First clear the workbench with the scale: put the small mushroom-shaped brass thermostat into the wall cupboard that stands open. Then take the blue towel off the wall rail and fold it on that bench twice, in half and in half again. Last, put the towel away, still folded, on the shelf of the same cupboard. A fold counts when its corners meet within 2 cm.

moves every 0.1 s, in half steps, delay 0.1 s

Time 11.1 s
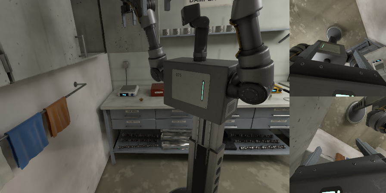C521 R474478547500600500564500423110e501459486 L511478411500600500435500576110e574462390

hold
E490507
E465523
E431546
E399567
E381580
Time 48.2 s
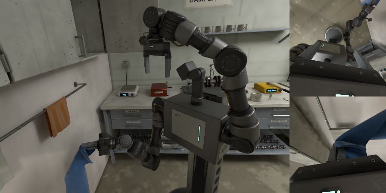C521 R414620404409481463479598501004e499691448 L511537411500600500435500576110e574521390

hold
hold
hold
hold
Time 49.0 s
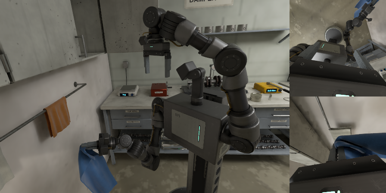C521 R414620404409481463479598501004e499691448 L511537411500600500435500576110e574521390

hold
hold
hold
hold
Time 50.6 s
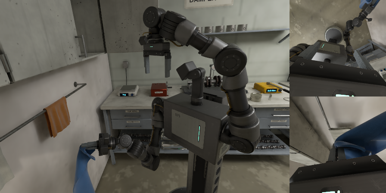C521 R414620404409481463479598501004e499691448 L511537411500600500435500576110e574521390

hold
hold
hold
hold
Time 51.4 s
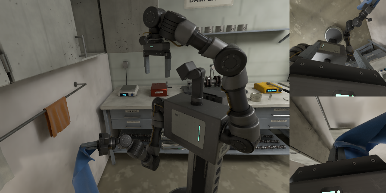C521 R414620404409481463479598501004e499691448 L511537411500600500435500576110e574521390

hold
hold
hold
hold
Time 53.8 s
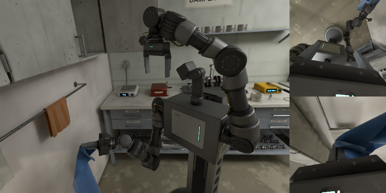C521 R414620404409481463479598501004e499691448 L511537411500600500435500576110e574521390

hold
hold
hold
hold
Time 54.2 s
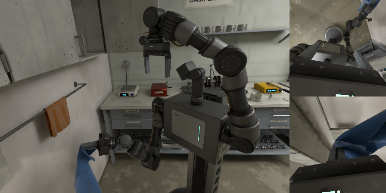C521 R414620404409481463479598501004e499691448 L511537411500600500435500576110e574521390

hold
hold
hold
hold
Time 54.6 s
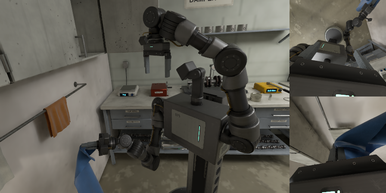C521 R414620404409481463479598501004e499691448 L511537411500600500435500576110e574521390

hold
hold
hold
hold
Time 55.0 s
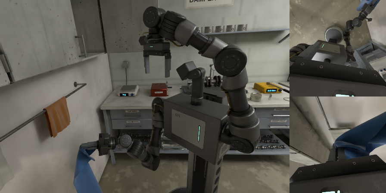C521 R414620404409481463479598501004e499691448 L511537411500600500435500576110e574521390

hold
hold
hold
hold
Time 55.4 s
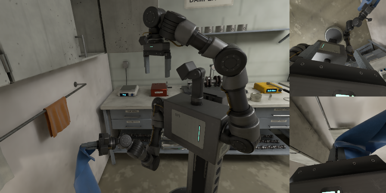C521 R414620404409481463479598501004e499691448 L511537411500600500435500576110e574521390

hold
hold
hold
hold
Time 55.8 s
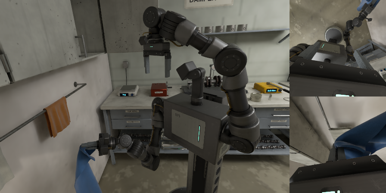C521 R414620404409481463479598501004e499691448 L511537411500600500435500576110e574521390

hold
hold
hold
hold
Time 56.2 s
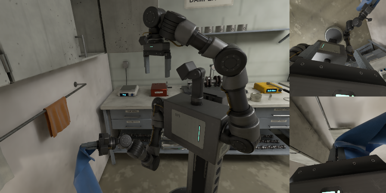C521 R414620404409481463479598501004e499691448 L511537411500600500435500576110e574521390

hold
hold
hold
hold
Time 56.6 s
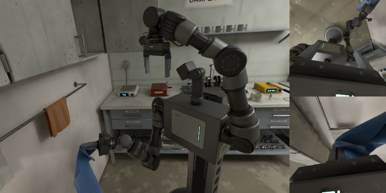C521 R414620404409481463479598501004e499691448 L511537411500600500435500576110e574521390

hold
hold
hold
hold
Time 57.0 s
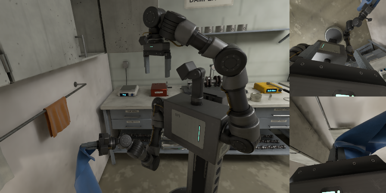C521 R414620404409481463479598501004e499691448 L511537411500600500435500576110e574521390

hold
hold
hold
hold
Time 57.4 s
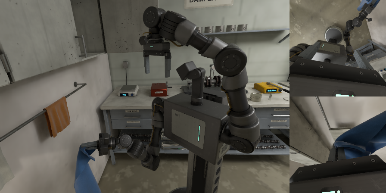C521 R414620404409481463479598501004e499691448 L511537411500600500435500576110e574521390

hold
hold
hold
hold
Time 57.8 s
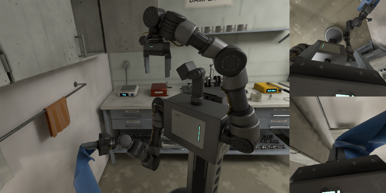C521 R414620404409481463479598501004e499691448 L511537411500600500435500576110e574521390

hold
hold
hold
hold
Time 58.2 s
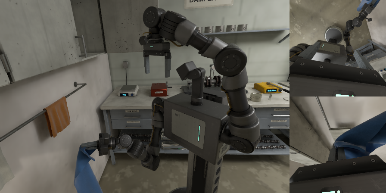C521 R414620404409481463479598501004e499691448 L511537411500600500435500576110e574521390

hold
hold
hold
R490500535499514496500e493492490
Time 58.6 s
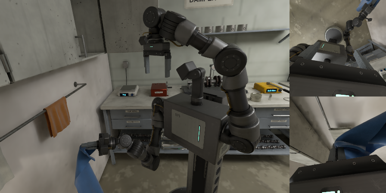C521 R414620404409481463479598501004e499691448 L511537411500600500435500576110e574521390

R477500571497530492500e482484484
R470500595494540489500e477478475
R470502598496542487500e489474463
R472504599496542487500e490472459
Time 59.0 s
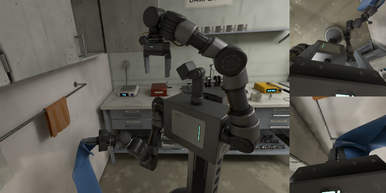C521 R410620417403484481483599502004e496689447 L511537411500600500435500576110e574521390

R473504598496542487500e486470460
R475504599493544487500e482470465
R476504600493544487500
R476506603493542487500
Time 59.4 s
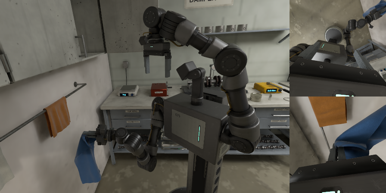C521 R405621436401491508492600502004e494684440 L511537411500600500435500576110e574521390

R479508606493542487500e482470470
R483510610491542489500e487468467
R486512610489542489500e480468472
R489514616486542489500e469470480
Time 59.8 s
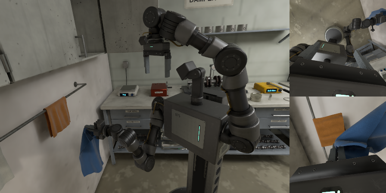C521 R401623456406500534499600498004e490679435 L511537411500600500435500576110e574521390

R492514616486540489500e469464477
R495518619484540490500e465464484
R497520622484540490500e460464489
R499522623483540492500e451464499
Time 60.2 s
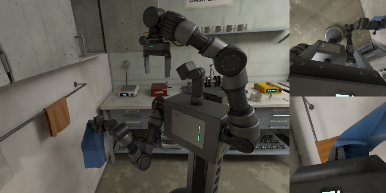C521 R399626478418510557504599488004e484673431 L511537411500600500435500576110e574521390

R502524626480538492500e450456493
R504524626479538493500e443454497
R509524624479536493500e441446497
R511524624477536494500e434444510
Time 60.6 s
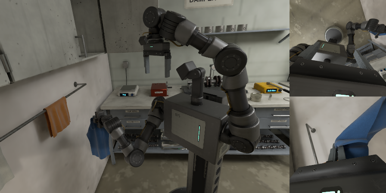C521 R399631502435522573505597475004e475665431 L511537411500600500435500576110e574521390

R513526626475536494500e429434511
R519526626473534496500e424432523
R521526623473532499500e424424526
R524524623472532500500e419430544
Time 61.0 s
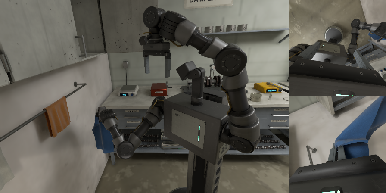C521 R402636525454536581501591459004e462654433 L511537411500600500435500576110e574521390

R526526619470530501500e419432558
R530526620469530503500e418422568
R533526617470528504500e425418572
R534526616469528506500
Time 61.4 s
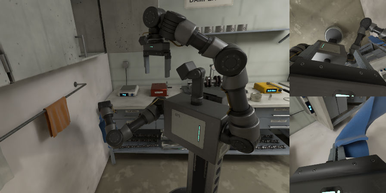C521 R407641548469551580490582444004e447641443 L511537411500600500435500576110e574521390

R536526614469526506500
R536526614467526507500e439420612
R537528613469524509500e449408613
R538528612469524511500
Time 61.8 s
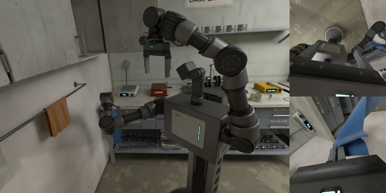C521 R413646570481566572476569431004e434627462 L511537411500600500435500576110e574521390

R543530607469522511500
R544528606470520513500
R544530606469518514500
R538528595473516516500
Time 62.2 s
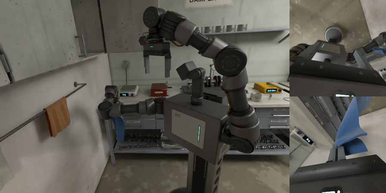C521 R421652591485578560461552423004e427612487 L511537411500600500435500576110e574521390

R534524582476514513500
R528518565483512511500
R524514558484510510500e521458586
R520514554487508510500e524452578
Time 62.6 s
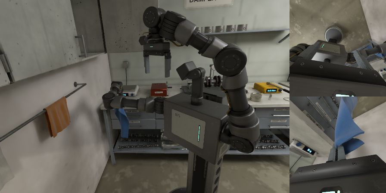C521 R427657606484585550451536421004e429604510 L511537411500600500435500576110e574521390

R520514551487508510500
R514510534492506506500
hold
hold
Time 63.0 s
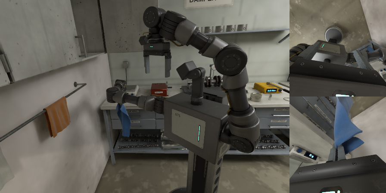C521 R430659614481588544446528421004e433598524 L511537411500600500435500576110e574520390

hold
hold
hold
R501500501499500501500
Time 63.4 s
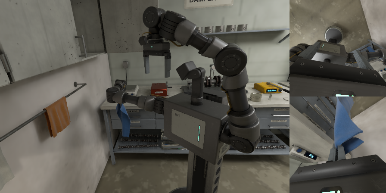C521 R429659614482588544446528421004e433598524 L511537410500600500435500576110e574520390

R501500501
R501498501
hold
hold
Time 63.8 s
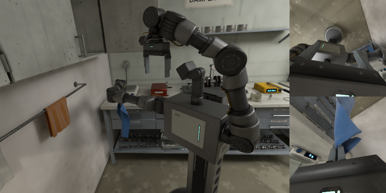C521 R430659614481588544446528421004e434598524 L511537411500600500435500576110e574520390

hold
hold
hold
hold
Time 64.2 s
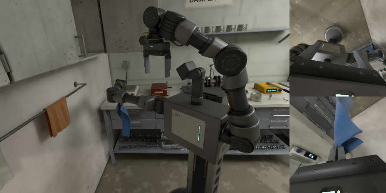C521 R430659615481588544446528421004e434598525 L511537411500600500435500576110e574520390

hold
hold
hold
hold
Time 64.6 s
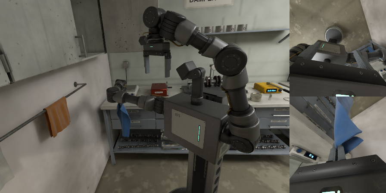C521 R430659615481588544446528421004e434598525 L511537411500600500435500576110e574520390

hold
hold
hold
hold
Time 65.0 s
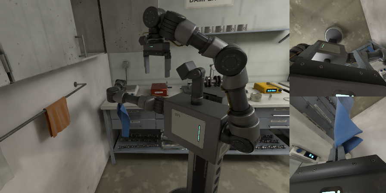C521 R430659615481588544446528421004e434598525 L511537411500600500435500576110e574520390

hold
hold
hold
hold
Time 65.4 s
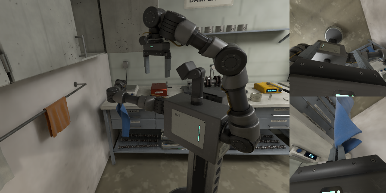C521 R430659615481588544446528421004e434598525 L511537411500600500435500576110e574520390

hold
hold
hold
hold
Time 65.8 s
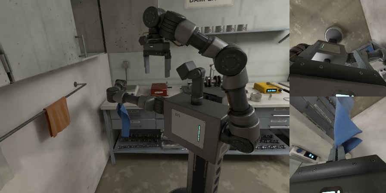C521 R430659615481588544446528421004e434598525 L511537411500600500435500576110e574520390

hold
hold
hold
hold
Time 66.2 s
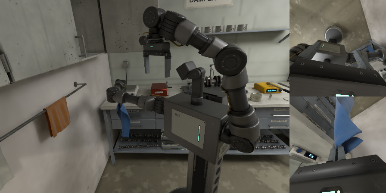C521 R430659615481588544446528421004e434598525 L511537411500600500435500576110e574520390

hold
hold
hold
hold
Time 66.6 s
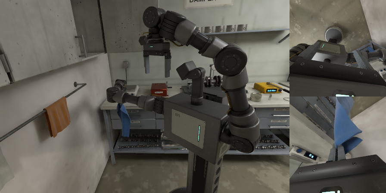C521 R430659615481588544446528421004e434598525 L511537411500600500435500576110e574520390

hold
hold
hold
hold
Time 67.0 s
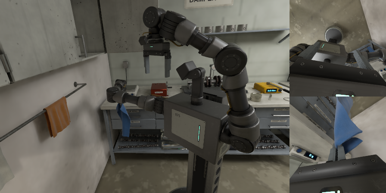C521 R430659615481588544446528421004e434598525 L511537411500600500435500576110e574520390

hold
hold
hold
hold
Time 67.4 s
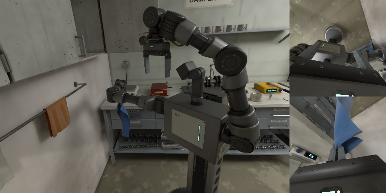C521 R430659615481588544446528421004e434598525 L511537411500600500435500576110e574520390

hold
hold
hold
hold
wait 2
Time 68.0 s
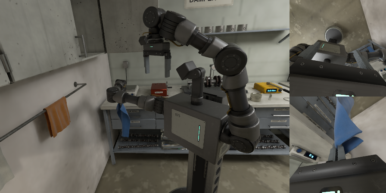C521 R430659615481588544446528421004e434598525 L511537411500600500435500576110e574520390

hold
hold
hold
hold
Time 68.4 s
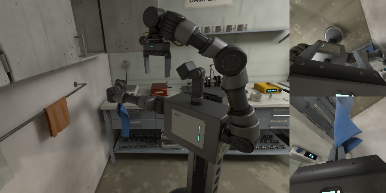C521 R430659615481588544446528421004e434598525 L511537411500600500435500576110e574520390

hold
hold
R503500506501500501500
R504506538510492496500
R509514576520482491500
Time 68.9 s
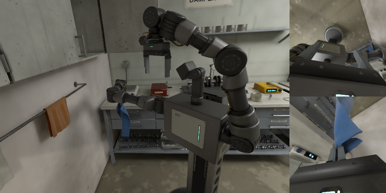C521 R430659615481588544446528421004e434598525 L511537411500600500435500576110e574520390

R510518600524474487500
R511520607527474487500
R510516609530476487500e524552555
R509512607533480487500e526570548
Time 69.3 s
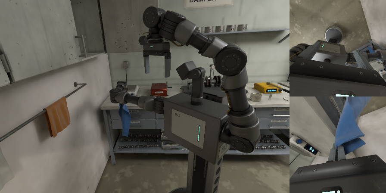C521 R431663634480582554461544419004e437603534 L511537411500600500435500576110e574520390

R507506609534484486500e527578544
R506504610535488484500e531574542 Le500500500
R509496613540496483500e533564541
R516488609542502486500e530550535
